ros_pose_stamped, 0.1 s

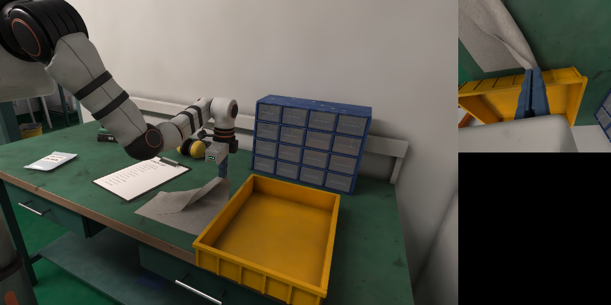R 416 -356 933, 0 0 -100, 99 15 0, 1. Camera -260 -701 1329, 83 40 -39, 45 -89 4
pose: {position: {x: 0.4155, y: -0.3564, z: 0.9334}, orientation: {x: -0.650, y: -0.760, z: 0.002, w: 0.001}}
gripper: {position: 0.0015}

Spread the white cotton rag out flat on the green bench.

pose: {position: {x: 0.4218, y: -0.3582, z: 0.9309}, orientation: {x: -0.657, y: -0.754, z: 0.002, w: 0.001}}
gripper: {position: 0.0004}
